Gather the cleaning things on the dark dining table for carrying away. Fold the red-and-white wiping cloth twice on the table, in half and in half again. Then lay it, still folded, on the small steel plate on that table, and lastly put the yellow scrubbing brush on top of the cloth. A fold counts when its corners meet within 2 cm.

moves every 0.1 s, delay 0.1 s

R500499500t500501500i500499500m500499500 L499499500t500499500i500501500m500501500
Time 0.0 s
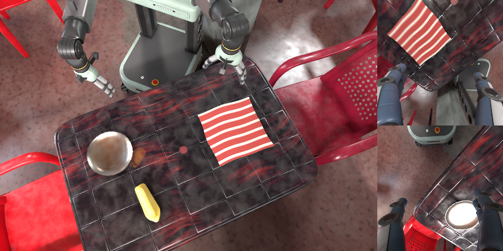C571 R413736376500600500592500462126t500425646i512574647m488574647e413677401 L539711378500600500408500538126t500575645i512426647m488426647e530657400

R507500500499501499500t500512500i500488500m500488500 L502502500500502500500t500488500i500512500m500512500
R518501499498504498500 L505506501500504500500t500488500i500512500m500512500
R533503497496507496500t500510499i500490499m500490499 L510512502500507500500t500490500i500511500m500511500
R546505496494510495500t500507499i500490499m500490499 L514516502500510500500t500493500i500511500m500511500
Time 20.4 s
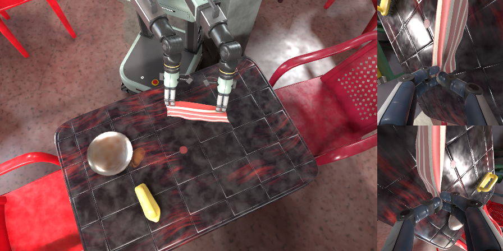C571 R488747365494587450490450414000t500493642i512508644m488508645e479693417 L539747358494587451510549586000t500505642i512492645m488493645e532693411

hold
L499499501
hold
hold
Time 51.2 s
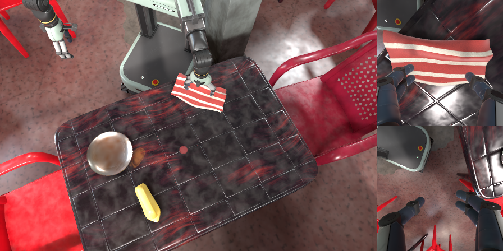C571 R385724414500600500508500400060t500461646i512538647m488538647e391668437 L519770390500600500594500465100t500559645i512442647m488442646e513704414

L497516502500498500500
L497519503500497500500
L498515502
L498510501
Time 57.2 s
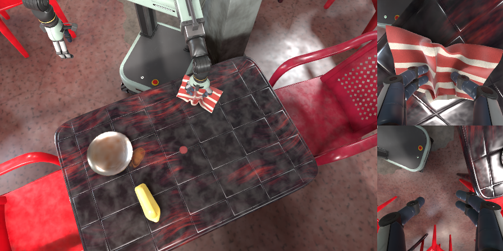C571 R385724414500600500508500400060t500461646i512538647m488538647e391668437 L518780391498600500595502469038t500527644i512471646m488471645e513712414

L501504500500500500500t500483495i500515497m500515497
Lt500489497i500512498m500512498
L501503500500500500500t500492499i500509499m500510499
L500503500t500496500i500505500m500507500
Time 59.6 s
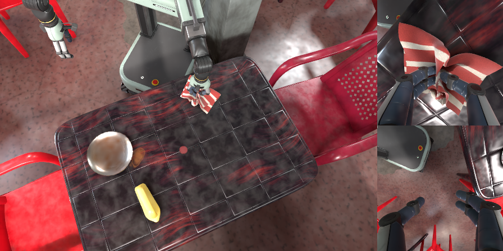C571 R385724414500600500508500400060t500461646i512538647m488538647e391668437 L518780391496600501595504469004t500510642i512489645m488488644e514712414

Lt500517503i500487502m500488502
L500505500500500499500t500518503i500487502m500487502
Lt500520503i500485502m500486502
Lt500518504i500487502m500487502
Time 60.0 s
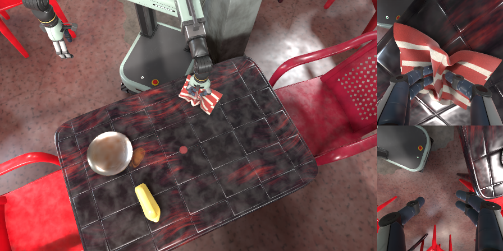C571 R385724414500600500508500400060t500461646i512538647m488538647e391668437 L518780391497600501595503469027t500522643i512477646m488477646e514712414

Lt500519503i500486501m500487501
Lt500517503i500489501m500489501
L500506499501500499500t500519502i500489500m500489501
L501505499t500517502
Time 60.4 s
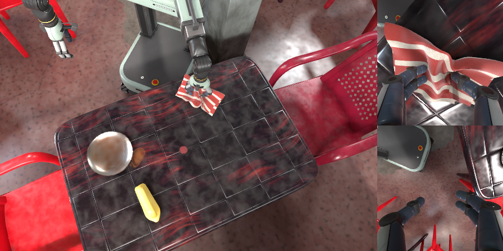C571 R385724414500600500508500400060t500461646i512538647m488538647e391668437 L518780391498600501595502469051t500533645i512465647m488465647e514712414

Lt500517501i500492500m500493500
L501504500t500501501i500501500m500499500
L500504500t500494500i500504500m500502500
Lt500492500i500505500m500504500
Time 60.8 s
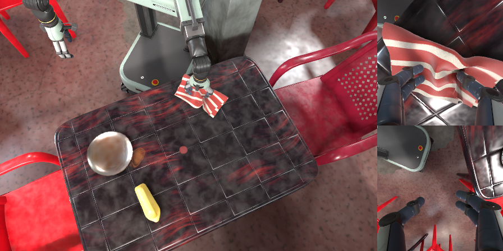C571 R385724414500600500508500400060t500461646i512538647m488538647e391668437 L518779391499600501595501469062t500541645i512461647m488462646e513712414

L499504500500500501500i500504500
hold
L499505500t500498500i500501500m500501500
L500506500t500501500i500498500m500498500
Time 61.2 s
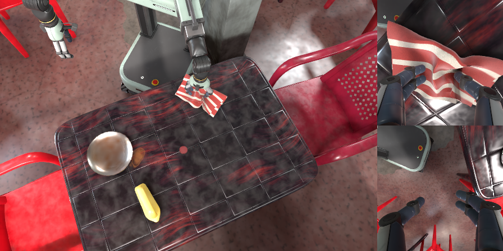C571 R385724414500600500508500400060t500461646i512538647m488538647e391668437 L518780391499600500595501469055t500536645i512464647m488465646e513712414

Lt500507500i500493500m500493500
L500507500t500509500i500492500m500492500
Lt500512500i500490500m500489500
Lt500513501i500490500m500489501
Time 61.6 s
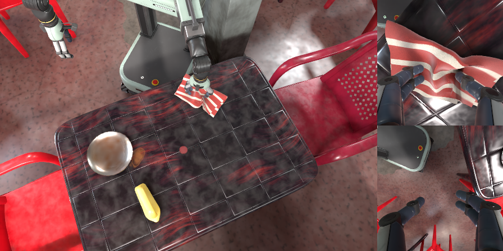C571 R385724414500600500508500400060t500461646i512538647m488538647e391668437 L518780391498600500595502469065t500541644i512459646m488459646e513712414

Lt500512501i500490500m500490500
Lt500511501m500491500
L500506500t500510501i500495500m500494500
Lt500510501m500495501
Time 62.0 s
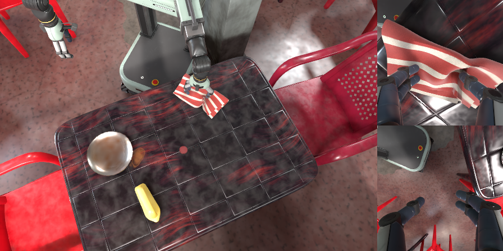C571 R385724414500600500508500400060t500461646i512538647m488538647e391668437 L518780391499600500595501469078t500547645i512451646m488452646e513712414

Lt500512500i500494500m500493500
L500505500t500511500m500494501
Lt500513499i500493500m500491500
L500504500501500500500t500512499
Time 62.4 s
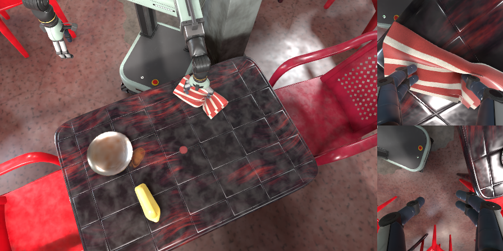C571 R385724414500600500508500400060t500461646i512538647m488538647e391668437 L518780391499600500595501469089t500553645i512446646m488449647e513712414

Lt500514499i500498501m500489500
Li500501500
Lt500509499i500499500m500487499
Lt500506499
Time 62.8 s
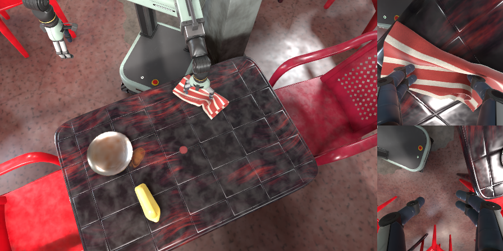C571 R385724414500600500508500400060t500461646i512538647m488538647e391668437 L518780391499600501595501469101t500563645i512444647m488445647e513712414

Lt500507499i500496500m500485498
Li500497500m500486498
Lt500505499
L499503500t500501499
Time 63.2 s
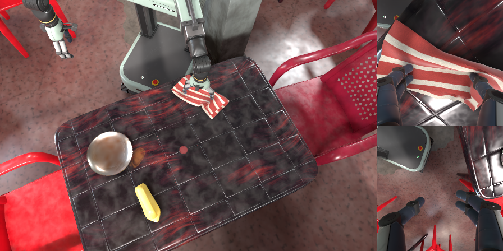C571 R385724414500600500508500400060t500461646i512538647m488538647e391668437 L518780391499600501595502469113t500568645i512440647m488435646e513712414

Lt500497500i500501500m500495499
Lt500493501m500504501
Lt500493502m500507502
hold
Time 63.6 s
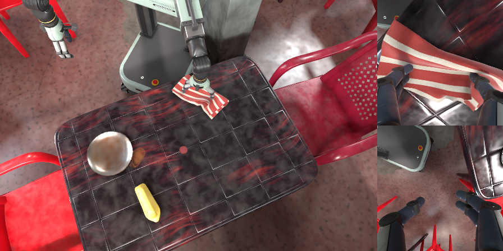C571 R385724414500600500508500400060t500461646i512538647m488538647e391668437 L518780391499600501595501469112t500566644i512440646m488432646e513712414

Lm500505501
Lt500495501
hold
hold
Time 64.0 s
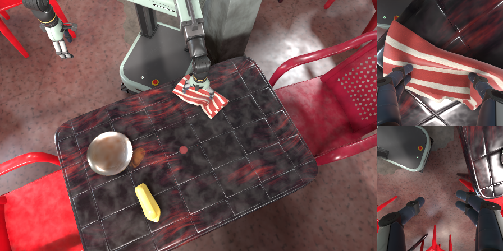C571 R385724414500600500508500400060t500461646i512538647m488538647e391668437 L518780391499600501595501469109t500564645i512440646m488434646e513712414

hold
hold
L499502500499500499500t500497501
L499500501496500496500t500499501i500498501m500502501
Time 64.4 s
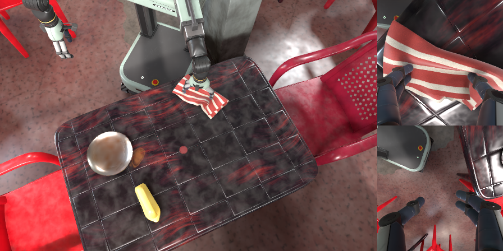C571 R385724414500600500508500400060t500461646i512538647m488538647e391668437 L518780391499600501595501469109t500563645i512440646m488434646e513712414

L499498501494500493500t500502500i500496500m500501500
L499497501494500492500i500495500
L497498498496501494500t500503500
L493500493497502496500i500496500
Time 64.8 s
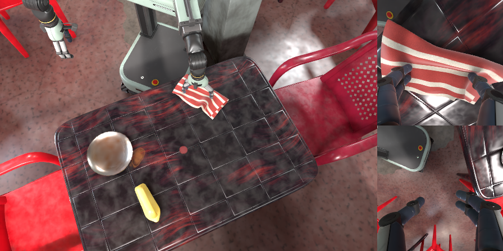C571 R385724414500600500508500400060t500461646i512538647m488538647e391668437 L518778391506600495595492469112t500565645i512437646m488434646e509711418

L489501486498503498500i500496500m500502501
L484502480499505498500
L481502476499506499500
L478502475499506499500
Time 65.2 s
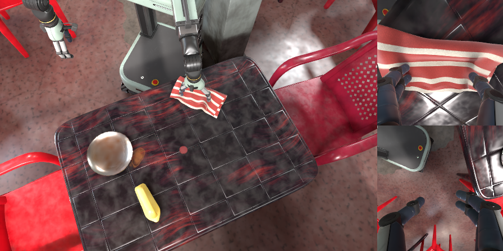C571 R385724414500600500508500400060t500461646i512538647m488538647e391668437 L513778385507600493593491463115t500566646i512433646m488435647e505711413

L476502477499506499500i500501501
L475502479499508499500i500502501
L474503480499509499500i500503501
L473503481499509499500m500501500
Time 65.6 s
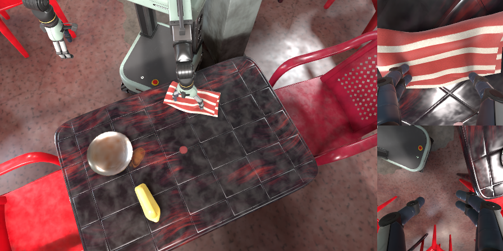C571 R385724414500600500508500400060t500461646i512538647m488538647e391668437 L505778377506600493589491454114t500566646i512433646m488436647e499711406

L472503482499509499500i500504501
L471502483499509498500
L473502484499508498500
L478503487499507498500i500503501m500499500
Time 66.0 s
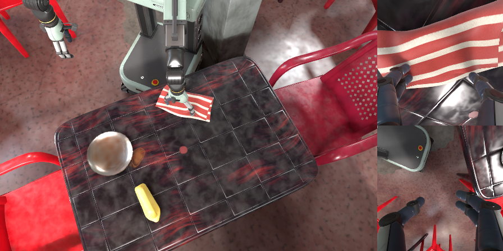C571 R385724414500600500508500400060t500461646i512538647m488538647e391668437 L495778371505600492583491444113t500566646i512434646m488437647e492712400

L484503491i500503501
L491503495498502499500
Li500504501m500498500
hold
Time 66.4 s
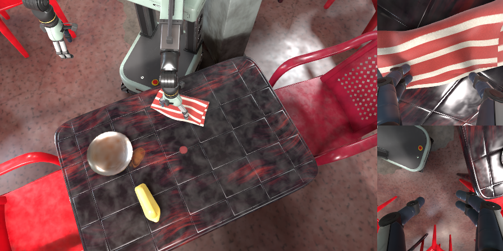C571 R385724414500600500508500400060t500461646i512538647m488538647e391668437 L491778369505600492580491441113t500566646i512435646m488436647e489712398

hold
hold
hold
L500498500i500503501m500498500
